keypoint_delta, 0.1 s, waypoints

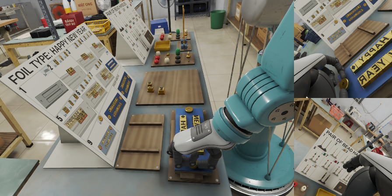R 79 60 954, 0 100 0, -92 0 38, 96, tips 15 -12 123, 21 106 124, 4 106 125. L 55 364 247, 0 100 0, 99 0 -12, 8, tips 12 -30 106, 25 -62 108, 6 -44 71. Base. Camera 379, -7 56 82, 99 13 0

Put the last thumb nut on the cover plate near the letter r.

R500500500 L500500500492501501508501499t496495500i503505499m500500500 B500500500
